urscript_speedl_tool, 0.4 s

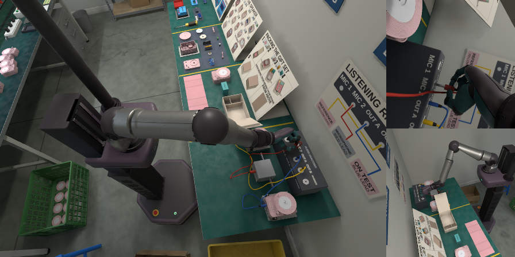R 367 827 351, 77 39 -50, 58 -11 81, 2, tips 18 34 106, 20 57 108, 7 45 63, -10 43 57, -22 42 51. Base. Camera 997, -10 87 49, 99 11 0

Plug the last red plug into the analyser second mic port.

speedl(in_tool([0.013, -0.002, 0.008, 0.00, 0.00, 0.00]), a=5)
rq_move(255)
set_thumb([0.000, 0.000, 0.000])
set_index([0.000, 0.000, 0.000])
set_middle([0.000, 0.000, 0.000])
set_ring([0.000, 0.000, 0.000])
set_little([0.000, 0.000, 0.000])
set_base([0.000, 0.000, 0.000])
